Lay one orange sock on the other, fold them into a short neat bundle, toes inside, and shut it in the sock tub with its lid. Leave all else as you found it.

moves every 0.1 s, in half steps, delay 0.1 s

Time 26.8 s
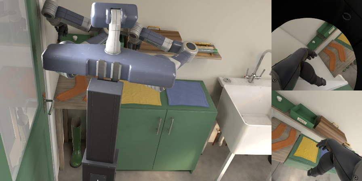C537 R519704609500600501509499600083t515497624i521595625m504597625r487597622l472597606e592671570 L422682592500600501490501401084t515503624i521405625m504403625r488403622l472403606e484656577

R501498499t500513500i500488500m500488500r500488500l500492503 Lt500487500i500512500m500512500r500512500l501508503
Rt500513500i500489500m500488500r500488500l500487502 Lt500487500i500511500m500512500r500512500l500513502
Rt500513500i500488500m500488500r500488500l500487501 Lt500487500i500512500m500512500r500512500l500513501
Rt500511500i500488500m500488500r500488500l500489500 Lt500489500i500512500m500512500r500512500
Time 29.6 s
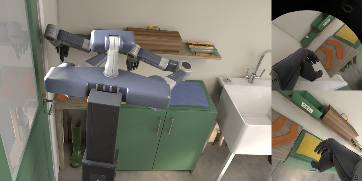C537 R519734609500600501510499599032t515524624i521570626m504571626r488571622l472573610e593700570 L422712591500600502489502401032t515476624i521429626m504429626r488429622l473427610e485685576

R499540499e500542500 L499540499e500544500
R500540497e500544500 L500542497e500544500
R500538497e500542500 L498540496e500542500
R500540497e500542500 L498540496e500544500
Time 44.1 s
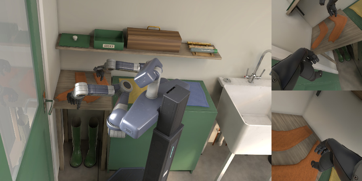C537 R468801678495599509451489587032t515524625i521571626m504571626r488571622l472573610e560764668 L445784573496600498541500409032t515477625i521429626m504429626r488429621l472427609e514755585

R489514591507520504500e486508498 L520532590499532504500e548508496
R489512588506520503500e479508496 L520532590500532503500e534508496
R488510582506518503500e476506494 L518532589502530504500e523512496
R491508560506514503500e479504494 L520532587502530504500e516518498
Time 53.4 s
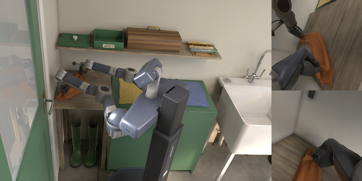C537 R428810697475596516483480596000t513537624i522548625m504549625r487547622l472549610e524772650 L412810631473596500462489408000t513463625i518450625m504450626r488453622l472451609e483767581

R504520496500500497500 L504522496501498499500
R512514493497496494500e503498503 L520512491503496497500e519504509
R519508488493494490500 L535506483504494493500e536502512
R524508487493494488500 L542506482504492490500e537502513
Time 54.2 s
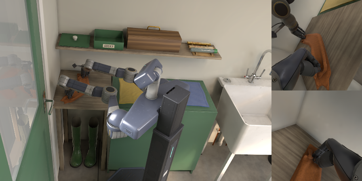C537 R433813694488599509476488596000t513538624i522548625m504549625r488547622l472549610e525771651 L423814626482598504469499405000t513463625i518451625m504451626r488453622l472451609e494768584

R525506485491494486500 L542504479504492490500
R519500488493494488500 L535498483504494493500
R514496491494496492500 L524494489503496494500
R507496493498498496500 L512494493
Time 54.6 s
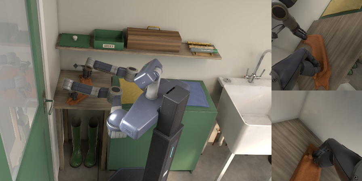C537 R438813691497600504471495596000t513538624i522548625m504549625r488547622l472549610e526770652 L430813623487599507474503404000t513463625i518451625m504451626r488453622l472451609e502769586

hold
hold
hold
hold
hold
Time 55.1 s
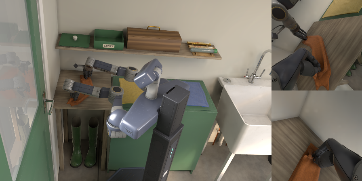C537 R439813690499600502470498595000t513538624i522548625m504549625r488547622l472549610e526770652 L433813622489599508475505403000t513463625i518451625m504451626r488453622l472451609e503768586

R499500507 L495498490r500499500
R495500517t503509496i499499499m500502499r499507501l499506501 L491498483t503488496i502504499m500499499r499492501l498494502
R492498520t502493499i500515501m500512500r499520502l498518501 L488500481t502506499i503484502m500488500r499481502l498483502
R492498520t502481500i500526500m500524501r499529501l499525500 L487500479t502518500i502476501m500478501r499473500l499476501e483496498
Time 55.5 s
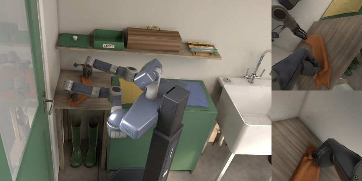C537 R438813693500600502470498595000t513537624i521549625m504550625r487550622l471552610e525770651 L431812620489599508475505403000t514463625i519450625m504449626r487449622l471448610e502768586

R495498517t502479501i500526500m501520501r500519499l501520499 L488500481t501522500i501476500m500476499l501477499e483496498
R496496513i499518499m501514500r501508498 L492500485t500517500i500484499m500484499r501488499l502486498e486500498
R499490504506500503500t500494500m500508499r501504498l502507499 L498498490500502500500i500493499m500492499r501495499l502493499e493500499
R503482497514500505500i500502500 L498496493m500498500
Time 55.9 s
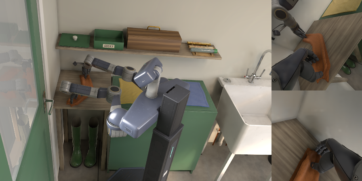C537 R436812697499600503470497595041t515518624i521575625m504572626r487573622l472574610e522768648 L429812617489599508475505403041t515481624i521425626m504425625r487425622l472423609e500768585

R510470490527498509500 L498494493501504499500l500499500
R518462481533494512500r500502500 L500490492501506499500r500499500
R532474469533486512500e565504547 L501494493501506499500
R543484460529480510500e576506547 L501496496t500499500
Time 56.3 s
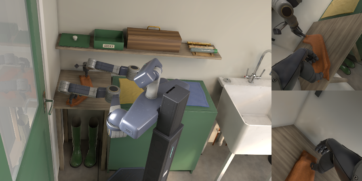C537 R439806695492597523467475591044t515517624i521577626m504576625r487576621l473578609e530769655 L429812615490599509471505404044t515483624i521424625m504424625r488424621l473422609e498767585

R555490453524476512500e585514544 L500496494500504500500
R565492446526472513500e596514541 L498496493501506499500
R569494441526470513500e600518534 L500498492501506499500
R570496440525468515500e598520524 L500502492501506499500
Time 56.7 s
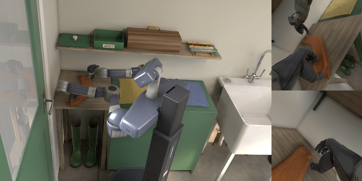C537 R451803685476588540454453576044t515517624i521577626m504577625r487577621l473578609e549771665 L428811615491599509468506406043t515482624i521424625m504424625r487423621l473422609e496766585

R565496446520470516500e591520514 L498504490501506499500
R550498459515478514500e572516508 L500512492501506499500
R530498474510486510500e542510501 L500516494
R512498487e518504501 L498516496
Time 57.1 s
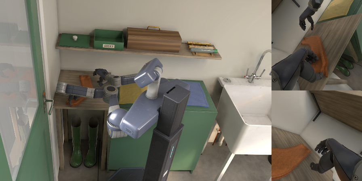C537 R463802675458578546448438558044t515517624i521577626m504577625r487577621l473578609e569775669 L429813613493599510464507407043t515482624i521424625m504424625r487423621l473422609e494767584

R503498494e503502500 L498512496
hold
Lt500501500
hold
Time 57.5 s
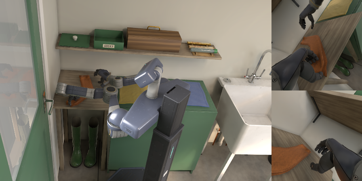C537 R464802674457578546447437557044t515517624i521577626m504577625r487577621l473578609e572775669 L428814613492599510464507407043t515481624i521424625m504424625r487423621l473422609e494768584

Lt499502501
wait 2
L500506497i500501500
L499502499t499503500
hold
L498502496
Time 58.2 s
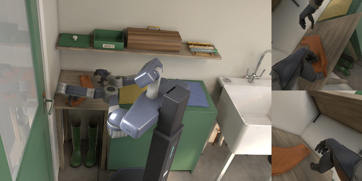C537 R464802674457578546447437557044t515517624i521577626m504577625r487577621l473578609e571775669 L428814613493599510464507407043t515482625i521424625m504424625r487423621l473422609e494768584

hold
hold
L501502499t500498500i500504500m500504500r500503500l500503500
L503502500t500495500i500505500m500505500r500505500l500504500
L503502503i500505500m500505500l500504500
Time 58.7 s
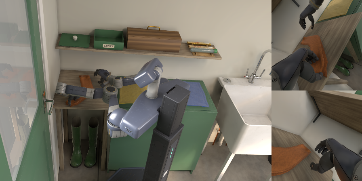C537 R464802674457578546447437557044t515517624i521577626m504577625r487577621l473578609e572775669 L428814613493599511464507407043t514483624i521425625m504425625r488424621l473422609e494768584

L503502503t501495500i500505500m500505500r500504500l500504500
L503502503t501495500i500505500m500505500r500504500l500504500
L503502503i500505500m500505500r500504500l500505500
L501502501t501495500i500506500m500505500r500504500l500505500
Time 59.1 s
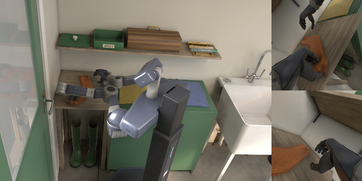C537 R464802674457578546447437557044t515517624i521577626m504577625r487577621l473578609e572775669 L429814615493599511464507407032t514478624i521431626m504431625r488430621l473427609e494768584

L501502501t500495500i500506500m500505500r500504500l500505500
L501502501t500495500i500506500m500505500r500504500l500505500
L503502503t500495500i500506500m500506500r500504500l500505500
L503502503t500495500i500507500m500506500r500504500l500505500
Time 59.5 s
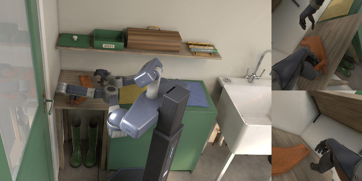C537 R464802674457578546447437557044t515517624i521577626m504577625r487577621l473578609e572775669 L429814616493599511464507407021t515473624i521436626m504437626r488435621l473433609e494768584

L501502501t500495500i500507500m500506500r500504500l500505500
L501502501t500495500i500507500m500506500r500504500l500505500
L501504501t500495500i500508499m500506500r500504500l500506500
L503504500t500494500i500509499m500506500r500504500l500506500
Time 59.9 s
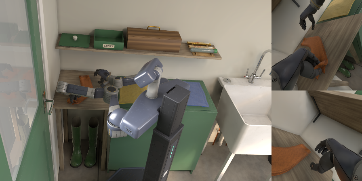C537 R464802674457578546447437557044t515517624i521577626m504577625r487577621l473578609e572775669 L430813617493599511464508407010t515468625i521443627m504444626r488439621l473439609e495768584

L503504500t500494499i500509498m500506499r500504500l500506500
Lt500492499m500506499r500504500l500506500
L501502499t501493498i500504498m500503498r500508500l500506500
L501492501497500500500t501485496i499507497m501504498r500509500
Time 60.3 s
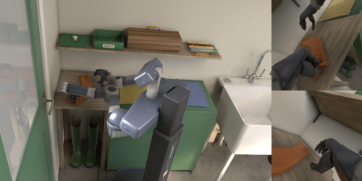C537 R464802674457578546447437557044t515517624i521577626m504577625r487577621l473578609e572775669 L430813618493599511464508407003t514467625i521448626m504449626r488444621l472447610e495768585

L500480506493498499500t502478493i499511496m501506497
L502464513490494499500t503476492i499511496m501507497
L503452517489494500500
L503456514490496499500m501508497
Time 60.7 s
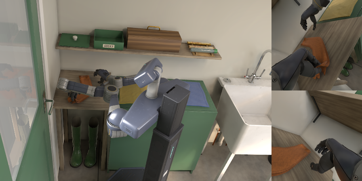C537 R464802674457578546447437557044t515517624i521577626m504577625r487577621l473578609e572775669 L430809619493600506466503406001t515466626i522450626m504449626r487453622l473451610e495766585

L502468507493496499500e497478497
L500484503
Lt502476492i497512495
hold
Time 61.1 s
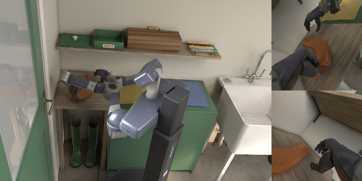C537 R464802674457578546447437557044t515517624i521577626m504577625r487577621l473578609e572776669 L430803622494600500468498405001t515466626i523450626m505450627r487453621l473451610e495762584

hold
hold
hold
L503492506499496499500
L506480520497492497500
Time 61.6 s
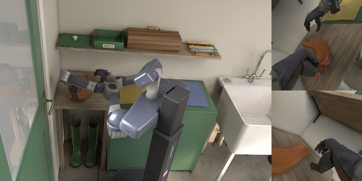C537 R464802674457578546447437557044t515517624i521577626m504577625r487577621l473578609e572776669 L430802622494600500468498405001t515465626i520448626m505450627r488453621l473451610e495762584

L512466536496488499500
L516458550494484497500
L519458562493480496500
L519466567496478496500
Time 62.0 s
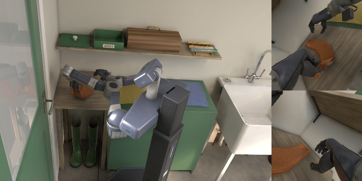C537 R464802674457578546447437557044t515517624i521577626m504577625r487577621l473578609e572776669 L433796630496600496477495403001t514465626i520448626m505450627r488453621l473451610e496759584

L522478570497478497500
L523490571500478497500e490490499
L523504571504480498500
L523518569508480500500
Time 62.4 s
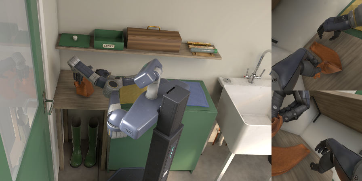C537 R464802674457578546447437557044t515517624i521577626m504577625r487577621l473578609e572776669 L437791646500600492493492401001t514465626i520449626m505450627r488453621l473451610e495756584

L523534566511480502500
L522542562514482502500
L520550555513484504500
L514552543513486504500
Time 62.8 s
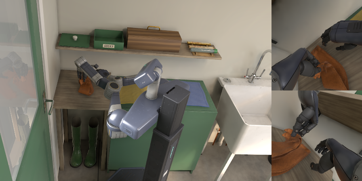C537 R464802674457578546447437557044t515517624i521577626m504577625r487577621l473578609e572776669 L442798662500600499508499400001t514465626i520449626m505450627r488453621l473451610e497761585

L511542529510490504500
L508528515506494503500
L504512504
L501502499
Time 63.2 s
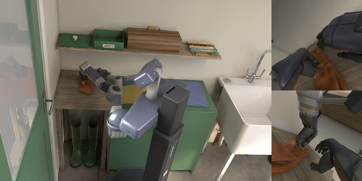C537 R464802674457578546447437557044t515517624i521577626m504577625r487577621l473578609e571776669 L445807670498600505515506401001t514465626i520449626m505450627r488453621l473451610e500767585

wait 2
Lt503478492i500513495
Lt503486495i501505498m499500497r499494501l498494501
Lt502502498i501490500m499487499r499483501l498485501
Lt501513499i499481500m499482499r499475500l499478500
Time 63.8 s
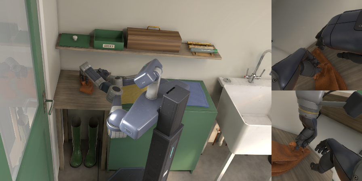C537 R464802674457578546447437557044t515517624i521577626m504577625r487577621l473578609e571776669 L445807670498600506515506401002t514465625i522448626m504448626r487450622l472448610e500767586

Lt501516499i499480499m500485499l501480499
Lt500514500i499485499m500487499r501489499l501488499
Lt500506500i500494499r501496500l501494499
Lm500496500r501498500
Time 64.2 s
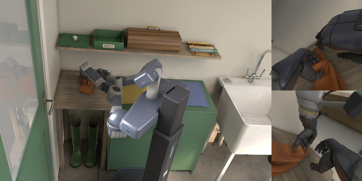C537 R464802674457578546447437557044t515517624i521577626m504577625r487577621l473578609e571776669 L445807670498600506515506401036t515479624i521427625m504429625r487428621l472426610e500767586

hold
hold
R500496497503500500500 L501496496
R500488497507500504500 L501486496
R500476497510500510500 L500470494500498500500e496478499
